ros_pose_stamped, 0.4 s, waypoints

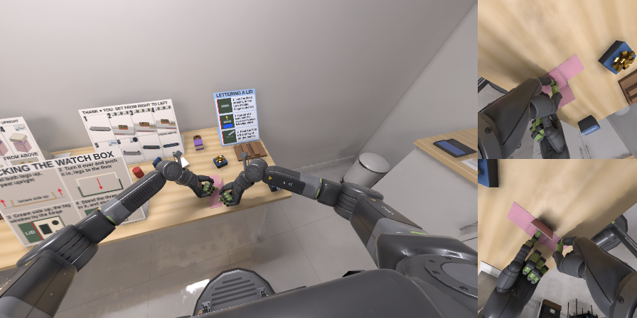R 415 14 69, -3 97 -26, 2 -26 -97, 0, tips 33 78 95, 29 108 123, 5 41 64, -10 38 59, -22 37 55. L 477 -7 73, 3 -96 -26, 0 -26 97, 0, tips 33 -78 95, 28 -107 122, 5 -41 64, -10 -38 58, -22 -37 55. Base. Camera 68 -16 654, 67 -13 -73, -20 -98 0
right_pose: {position: {x: 0.4150, y: 0.0145, z: 0.0688}, orientation: {x: -0.793, y: -0.015, z: 0.005, w: 0.609}}
right_gripper: {position: 0.0000}
right_thumb: {thumb_x: 0.0332, thumb_y: 0.0784, thumb_z: 0.0949}
right_index: {index_x: 0.0287, index_y: 0.1080, index_z: 0.1229}
right_middle: {middle_x: 0.0055, middle_y: 0.0405, middle_z: 0.0637}
right_ring: {ring_x: -0.0096, ring_y: 0.0378, ring_z: 0.0587}
right_little: {little_x: -0.0219, little_y: 0.0373, little_z: 0.0546}
left_pose: {position: {x: 0.4767, y: -0.0071, z: 0.0733}, orientation: {x: 0.794, y: 0.010, z: 0.009, w: 0.608}}
left_gripper: {position: 0.0000}
left_thumb: {thumb_x: 0.0331, thumb_y: -0.0783, thumb_z: 0.0949}
left_index: {index_x: 0.0284, index_y: -0.1071, index_z: 0.1221}
left_middle: {middle_x: 0.0051, middle_y: -0.0405, middle_z: 0.0637}
left_ring: {ring_x: -0.0101, ring_y: -0.0381, ring_z: 0.0585}
left_little: {little_x: -0.0218, little_y: -0.0372, little_z: 0.0547}
base: {forward: 0.0000, left: 0.0000, turn_left: 0.000}

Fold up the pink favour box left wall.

right_pose: {position: {x: 0.4145, y: 0.0136, z: 0.0643}, orientation: {x: -0.793, y: -0.013, z: 0.008, w: 0.609}}
right_thumb: {thumb_x: 0.0326, thumb_y: 0.0791, thumb_z: 0.0949}
right_index: {index_x: 0.0307, index_y: 0.1231, index_z: 0.1149}
right_middle: {middle_x: 0.0055, middle_y: 0.0403, middle_z: 0.0645}
right_ring: {ring_x: -0.0096, ring_y: 0.0381, ring_z: 0.0585}
right_little: {little_x: -0.0219, little_y: 0.0371, little_z: 0.0544}
left_pose: {position: {x: 0.4771, y: -0.0024, z: 0.0809}, orientation: {x: 0.793, y: 0.010, z: 0.008, w: 0.609}}
left_thumb: {thumb_x: 0.0336, thumb_y: -0.0778, thumb_z: 0.0952}
left_index: {index_x: 0.0306, index_y: -0.1165, index_z: 0.1179}
left_middle: {middle_x: 0.0051, middle_y: -0.0404, middle_z: 0.0645}
left_ring: {ring_x: -0.0102, ring_y: -0.0381, ring_z: 0.0585}
left_little: {little_x: -0.0214, little_y: -0.0371, little_z: 0.0554}
base: {forward: -0.0001, left: -0.0001, turn_left: 0.000}
